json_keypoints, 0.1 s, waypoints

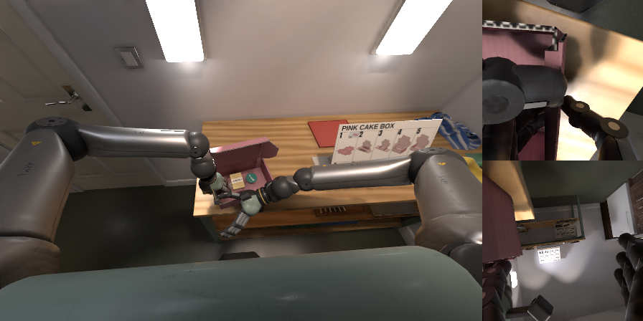R 315 46 915, -19 89 -42, -98 -18 7, 124, tips 0 -71 145, 23 71 147, 0 71 147, -23 71 146. L 435 85 855, 8 -4 -100, -21 98 -6, 5, tips 0 5 144, 23 -17 147, 0 -17 146, -23 -17 146. Base. Head -4 54. Camera 125 -6 1503, 59 -4 -81, -7 -100 0
{"right": {"points": [337.7, -59.9, 965.9, 385.8, 59.1, 909.9, 244.1, 33.6, 920.1], "thumb": [0.0, -71.2, 145.4], "index": [23.0, 70.9, 146.8], "middle": [0.0, 70.8, 146.9], "ring": [-23.0, 70.5, 146.4]}, "left": {"points": [424.6, 89.8, 974.3, 431.9, 97.2, 854.1, 437.2, 73.0, 855.5], "thumb": [0.0, 5.4, 143.8], "index": [23.0, -17.0, 146.6], "middle": [0.0, -17.1, 146.0], "ring": [-23.0, -17.3, 145.7]}, "base": [0.0, 0.0, 0.000], "head": [-0.068, 0.941]}

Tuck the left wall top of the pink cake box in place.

{"right": {"points": [339.5, -60.9, 957.4, 385.6, 56.4, 895.8, 243.7, 31.8, 913.9], "thumb": [0.0, -73.4, 144.3], "index": [23.0, 70.8, 146.9], "middle": [0.0, 70.7, 147.0], "ring": [-23.0, 70.4, 146.5]}, "left": {"points": [425.0, 89.5, 971.3, 432.4, 94.9, 851.2, 436.6, 75.4, 852.3], "thumb": [0.0, -3.3, 139.6], "index": [23.0, -11.3, 144.2], "middle": [0.0, -12.1, 143.9], "ring": [-23.0, -14.8, 145.3]}, "base": [0.0, 0.1, 0.000], "head": [-0.055, 0.938]}
